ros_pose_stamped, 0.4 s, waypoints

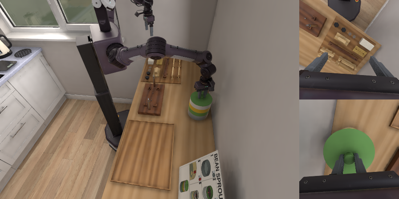R 525 -502 178, 0 0 -100, -99 13 0, 25. L 384 108 393, 0 0 -100, 0 100 0, 110. Base. Camera 10 -1100 956, 18 66 -73, 94 -33 -7
right_pose: {position: {x: 0.5246, y: -0.5023, z: 0.1784}, orientation: {x: -0.660, y: 0.751, z: 0.002, w: 0.002}}
right_gripper: {position: 0.0253}
left_pose: {position: {x: 0.3843, y: 0.1077, z: 0.3931}, orientation: {x: 0.000, y: -1.000, z: -0.001, w: 0.001}}
left_gripper: {position: 0.1100}
base: {forward: 0.0000, left: 0.0000, turn_left: 0.000}

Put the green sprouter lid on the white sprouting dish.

right_pose: {position: {x: 0.5239, y: -0.5025, z: 0.1769}, orientation: {x: -0.660, y: 0.751, z: 0.003, w: 0.001}}
right_gripper: {position: 0.0503}
left_pose: {position: {x: 0.3836, y: 0.1075, z: 0.3937}, orientation: {x: 0.000, y: -1.000, z: -0.001, w: 0.000}}
base: {forward: 0.0001, left: 0.0001, turn_left: 0.000}
